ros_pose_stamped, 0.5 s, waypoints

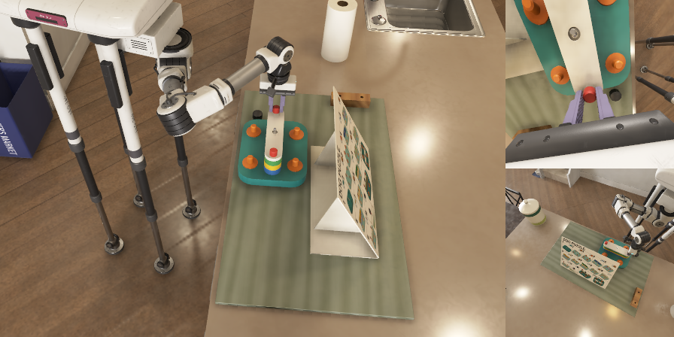R 606 -24 134, 0 0 -100, -97 -25 0, 23. Base. Camera 907 -1192 1226, -20 62 -76, 95 32 1
pose: {position: {x: 0.6060, y: -0.0235, z: 0.1343}, orientation: {x: 0.790, y: -0.613, z: 0.001, w: 0.002}}
gripper: {position: 0.0228}
base: {forward: 0.0000, left: 0.0000, turn_left: 0.000}

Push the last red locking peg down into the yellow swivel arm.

pose: {position: {x: 0.6061, y: -0.0235, z: 0.1343}, orientation: {x: 0.790, y: -0.613, z: 0.001, w: 0.002}}
gripper: {position: 0.0458}
base: {forward: 0.0000, left: -0.0001, turn_left: 0.000}
